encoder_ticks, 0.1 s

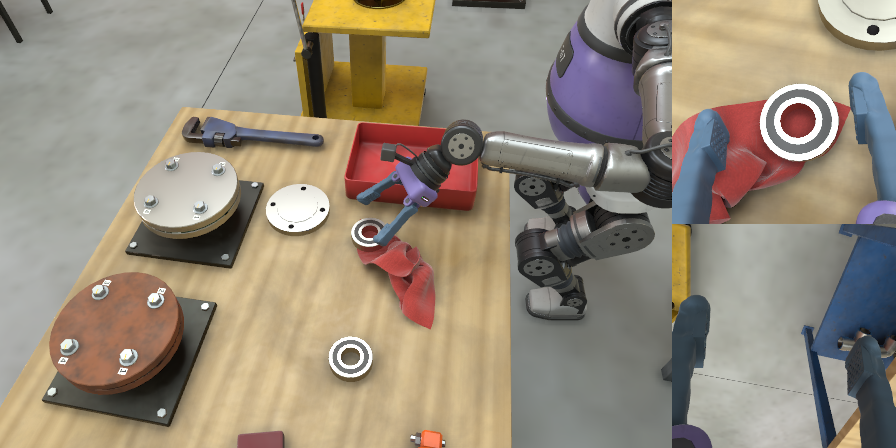R joints 119 9 -91 81 -62 98 -107, 445 6 200, 0 0 -100, 0 100 0, 100. L joints 73 85 -71 91 -121 53 41, 556 648 65, 67 34 -66, 44 -90 -1, 90. Torso joints 160. Camera 455 1271 809, 17 -62 -77, -98 -20 -6
3401,2151,1014,2966,1340,3163,836,100,2884,3019,1239,3083,669,2647,2516,90,160

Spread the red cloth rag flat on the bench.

3401,2150,1014,2965,1340,3163,835,100,2945,2997,1289,3017,743,2813,2415,76,160
